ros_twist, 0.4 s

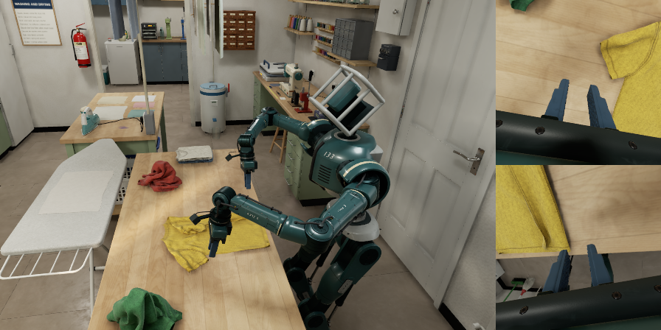R 391 -171 993, 0 27 -96, 1 -96 -27, 26. L 588 264 1010, 21 0 -98, 0 -100 0, 28. Base. Camera 639 1154 1790, -16 -88 -46, -99 17 2

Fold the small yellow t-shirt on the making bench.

right_twist: {linear: {x: 0.009, y: 0.090, z: -0.109}, angular: {x: -0.40, y: 0.01, z: 0.00}}
right_gripper: {position: 0.026}
left_twist: {linear: {x: 0.025, y: -0.024, z: -0.029}, angular: {x: 0.00, y: -0.02, z: 0.00}}
left_gripper: {position: 0.028}
cmd_vel: {linear: {x: 0.000, y: 0.000}, angular: {z: 0.000}}
